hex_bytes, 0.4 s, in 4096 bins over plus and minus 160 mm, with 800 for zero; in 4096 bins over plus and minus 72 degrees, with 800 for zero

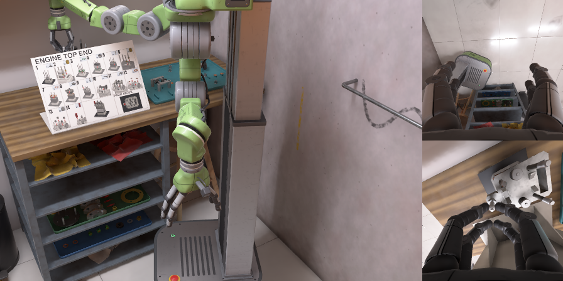R -617 767 1899, 0 100 1, 98 0 20, 8, tips 18 -13 147, 18 12 147, -18 9 146, -18 -8 147. L -34 857 972, 0 100 0, -89 0 -46, 126, tips 18 74 147, 18 -74 147, -18 -74 147, -18 74 147. Base. Camera 1782, 1 54 84, 100 -2 0

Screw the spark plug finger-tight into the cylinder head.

8057CB7FD7FC7FE963FFF8008747CC8007487BB80076C7B380089D7B3800800800800800800000800800800800800800800800800800800800800800800
